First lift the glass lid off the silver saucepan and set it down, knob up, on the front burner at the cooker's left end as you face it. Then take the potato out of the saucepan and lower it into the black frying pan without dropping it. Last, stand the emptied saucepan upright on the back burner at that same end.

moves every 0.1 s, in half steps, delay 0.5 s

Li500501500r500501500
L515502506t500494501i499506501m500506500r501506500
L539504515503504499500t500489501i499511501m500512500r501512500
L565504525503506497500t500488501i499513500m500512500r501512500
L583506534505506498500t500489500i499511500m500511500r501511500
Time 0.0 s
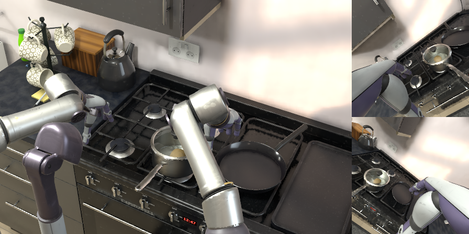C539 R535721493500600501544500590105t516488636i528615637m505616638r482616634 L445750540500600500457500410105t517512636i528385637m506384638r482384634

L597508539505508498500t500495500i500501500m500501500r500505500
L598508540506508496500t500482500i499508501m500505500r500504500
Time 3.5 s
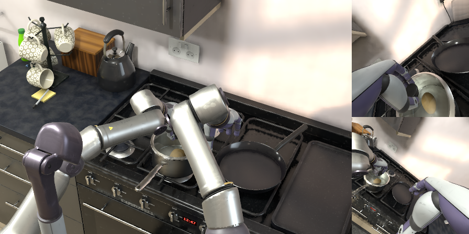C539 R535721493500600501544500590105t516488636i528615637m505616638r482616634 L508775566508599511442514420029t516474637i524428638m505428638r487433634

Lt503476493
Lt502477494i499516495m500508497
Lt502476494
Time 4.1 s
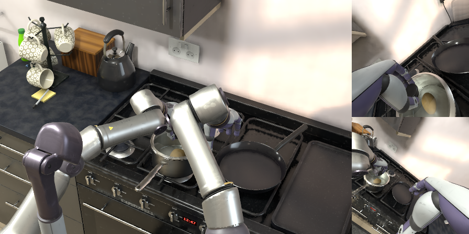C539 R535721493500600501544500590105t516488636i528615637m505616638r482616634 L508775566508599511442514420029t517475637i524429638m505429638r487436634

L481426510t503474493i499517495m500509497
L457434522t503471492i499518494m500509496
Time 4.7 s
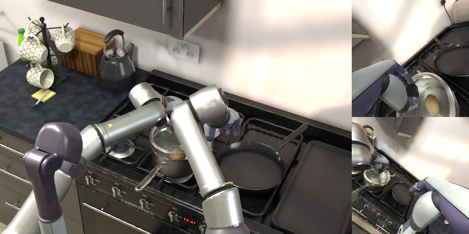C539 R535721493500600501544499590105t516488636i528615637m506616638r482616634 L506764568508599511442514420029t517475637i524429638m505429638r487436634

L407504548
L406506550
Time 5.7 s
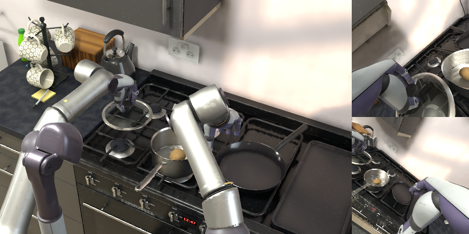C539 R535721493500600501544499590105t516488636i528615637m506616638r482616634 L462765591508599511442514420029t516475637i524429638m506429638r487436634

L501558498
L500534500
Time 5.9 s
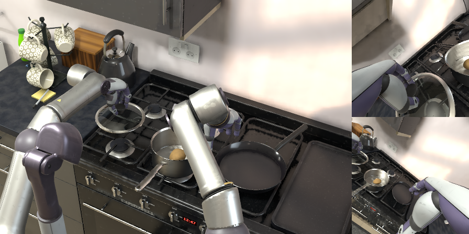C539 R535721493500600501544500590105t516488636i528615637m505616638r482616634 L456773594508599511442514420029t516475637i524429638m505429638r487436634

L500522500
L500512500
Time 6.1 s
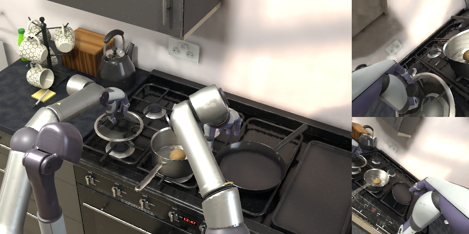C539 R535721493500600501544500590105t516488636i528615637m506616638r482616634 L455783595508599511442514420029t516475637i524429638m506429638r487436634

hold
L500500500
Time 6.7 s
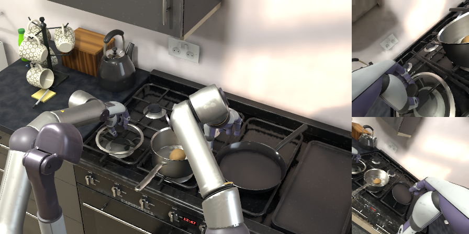C539 R535721493500600501544500590105t516488636i528615637m506616638r482616634 L455796595508599511442514420029t516475637i524429638m506429638r487436634

R478536554500474496500t500511501i499487500m500488500r501488500 Li500499500m500499500r500499500
R474542563502468494500t500512500i499490500m500488500r501489500 Lt500501500i500498500m500498500r500498500
R471548570502466494500t500501500i500502500m500499500r500495500 Lt500501500i500498500m500497500r500497500
R471548570502466494500t500510501i500496501m500497500r501494500 L500498500t500502500i500498500m500497500r500496500
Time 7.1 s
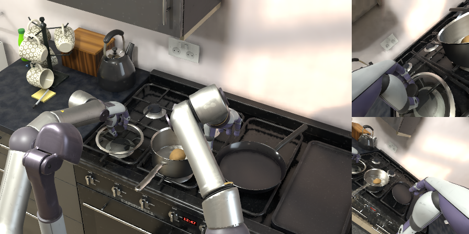C539 R534722494500600501542499591105t516489636i528614638m505614638r482615634 L455796595508599511442514420029t516475637i524429638m505429638r487436634

R470548572502464494500t500502500i500498500m500498500r500498500 L500480500t500507500i501490500m500491500r499488500
R472546568502464494500i500498500m500495500r500497500 L501460498t500512500i501486500m500486500r498480500
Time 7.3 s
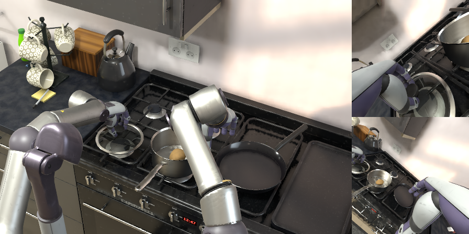C539 R532726499502600501533499594091t517498637i527604638m505606638r483606634 L455796595508599511442514420032t516477637i524428639m506428638r487435634

R471546570504464495500t500500499i500499499 L491438495t500515500i502483500m500484500r498482500
R471548570504464495500i500498500 L478428491500498500500t500516500i502483500m500483500r498481500
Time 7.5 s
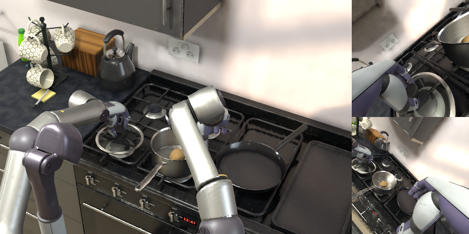C539 R529731507504600501521498598082t517502637i527601638m506601638r484601634 L455797594508599511442514420034t516477637i524426639m506426638r487434634

R471548570502464494500m500499500 L454434480500494500500t500509500m500488500r499485500
R471548570502466494500t500507500i500497500m500497500 L436452471500492500500i501494499
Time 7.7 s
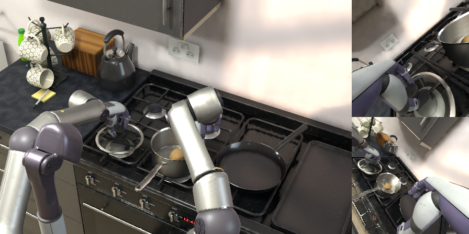C539 R527735513505600502511498599080t517505638i527601639m505601638r484599634 L455796595508599511442514420037t516478637i525425639m506425638r487432634

R471546570502466494500t501518499i499492500m500494499 L425462467500492500500
R471548570502464494500t500499500i500502500m500500499 L425466467498490499500t500499500
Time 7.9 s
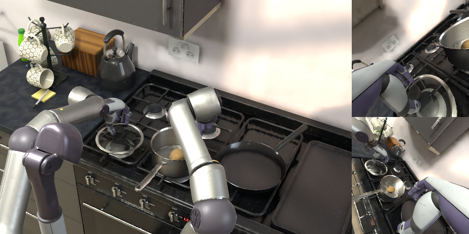C539 R524740520507600503497497600077t517505637i527600639m506598638r484598634 L455791594508599511442514420054t516486637i526415639m505415638r485418634

R472548568502466494500i500501500m500502500 L425466467498490499500
R472550568502466494500 L423466466500492500500
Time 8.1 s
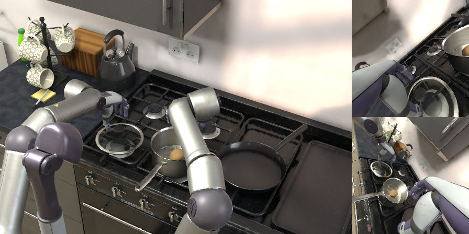C539 R520746530509599505480497598075t517506637i527598638m505597638r484597634 L450781592508599512444514419078t516497637i527403639m505403638r484405634

R472554568502464494500 L421466466499492502500
R476558564502464494500 L423468466499492502500
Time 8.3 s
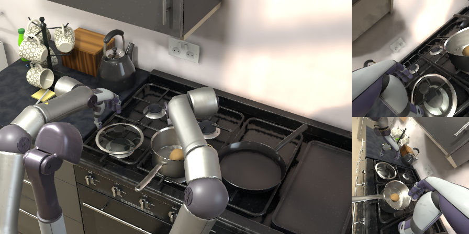C539 R517751538511599507468497595065t517513637i526595638m506595638r484597634 L442777589508599512446514417080t516498637i527401638m506401638r484401634

R482560549502466494500 L425466467500490500500
R485560533501468496500 L425466467498490499500
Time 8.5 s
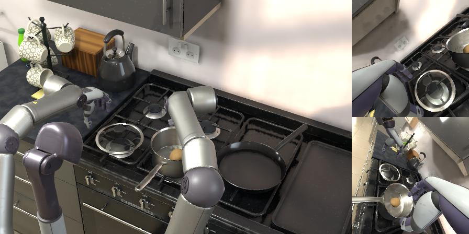C539 R514755543512599508458497591065t517514637i527596639m506595637r484597634 L436774586508599512449514415080t516497637i527401638m505401638r484400634

R493548519503474497500 L425468467497492501500
R497536507501482496500 L430470469499492502500
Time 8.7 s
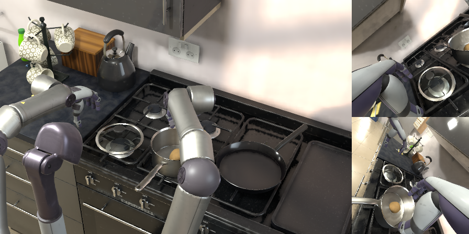C539 R511762553513599511444498583073t517507637i527596638m505597638r484597634 L425770581507599513452514413079t516497637i527401638m506401638r484400634

R500518500501490498500 L445474475500494500500
R500508500 L461482485500496500500
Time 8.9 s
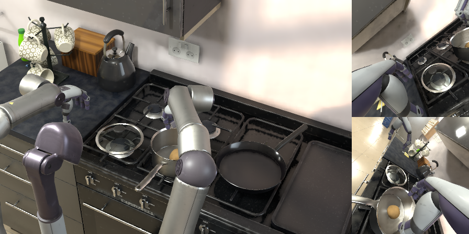C539 R509767558513598513436499577073t517507637i527596638m506597638r484597634 L419767579507599513454515412079t516497637i527401638m505401638r484400634

L479492492
hold
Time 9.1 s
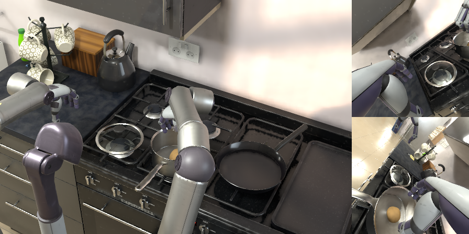C539 R507773561513598514427500569073t517507637i527596638m505597638r484597634 L410763575507599513458514411079t516497637i527401638m506401638r484400634

hold
hold
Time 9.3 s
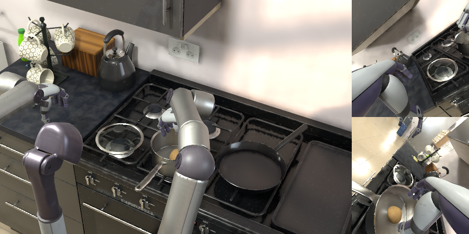C539 R507777562514598516423500564073t517507637i527596638m505597638r484597634 L402760571506599513460515409079t516497637i527401638m506401638r484400634

hold
hold
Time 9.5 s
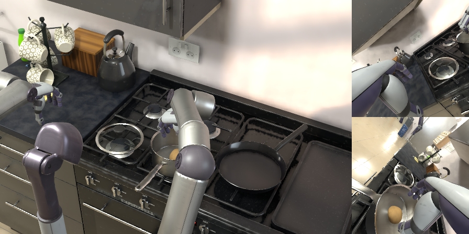C539 R507777561513598516423500564073t517507637i527596638m505597638r484597634 L400758570506599513461515409079t516497637i527401638m505401638r484400634

hold
L500502500
hold
L500500500
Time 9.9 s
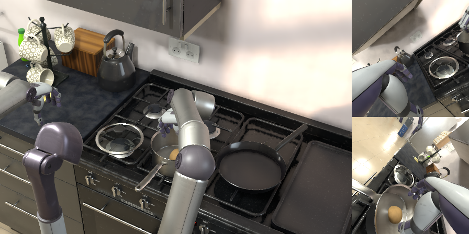C539 R507777561513598516423500564073t517507637i527596638m505597638r484597634 L400759570506599513461514409079t516497637i527401638m505401638r484400634

hold
R500504500
R502524505
R505550510
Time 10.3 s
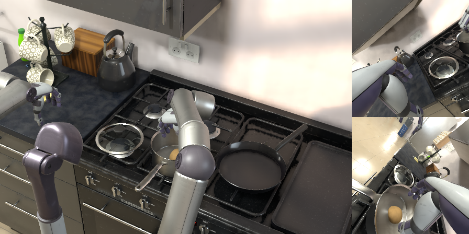C539 R507777561513598516423500564073t517507637i527596638m506597638r484597634 L400759570506599513461514409079t516497637i527401638m506401638r484400634

R506570513
R508576514
R508572514
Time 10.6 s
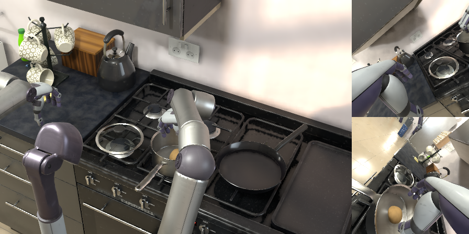C539 R507777561513598516423500564073t517507637i527596638m506597638r484597634 L400759570506599513461514409079t516497637i527401638m506401638r484400634

R508562512
R507550509
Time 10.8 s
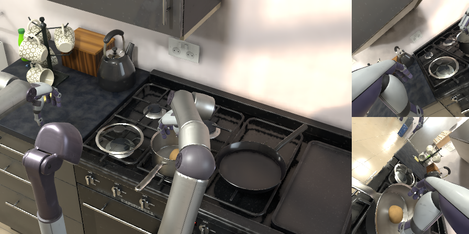C539 R508782563513598516423500564073t517507637i527596638m505597638r484597634 L400759570506599513461514409079t516497637i527401638m506401638r484400634

R504540506
R501522503
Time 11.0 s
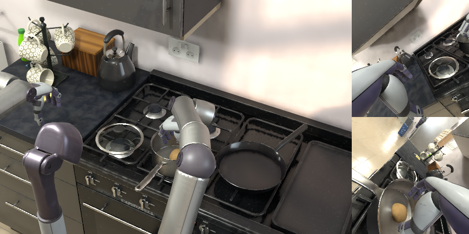C539 R508788564513598516423500564073t517507637i527596638m505597638r484597634 L400759570506599513461514409079t516497637i527401638m505401638r484400634

hold
hold
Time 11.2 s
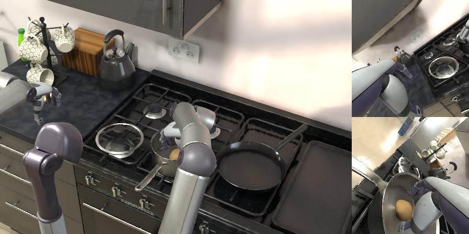C539 R509797566513598516423500564073t517507637i527596638m505597638r484597634 L400759570506599513461514409079t516497637i527401638m505401638r484400634

hold
Rt500505500i500497500m500495500r500495500
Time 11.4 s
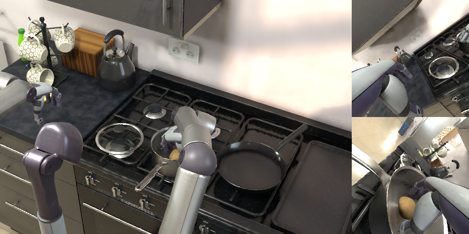C539 R510801566513598516423500564073t517507637i527596638m506597638r484597634 L400759570506599513461514409079t516497637i527401638m506401638r484400634

hold
Rt500505500m500495500r500495500
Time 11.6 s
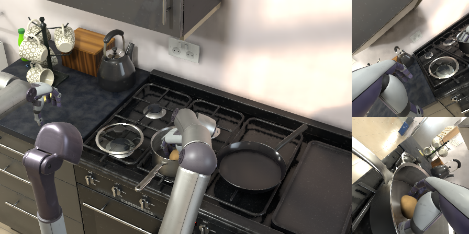C539 R510803566513598516423500564073t517507637i527596638m506597638r484597634 L400759570506599513461514409079t516497637i527401638m506401638r484400634

Rt500505500i500497500m500495500r500495500
Rt500504500i500497500m500495500r500495500
Rt500504500i500497500m500495500r500495500
Rt500504500i500496500m500495500r500495500
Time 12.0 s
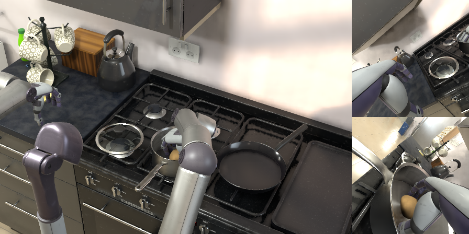C539 R510803566513598516423500564069t517509637i526595638m506594638r484595634 L400759570506599513461514409079t516497637i527401638m505401638r484400634

Rt500504500i500496500m500495500r500495500
Rt500504500i500495500m500495500r500495500
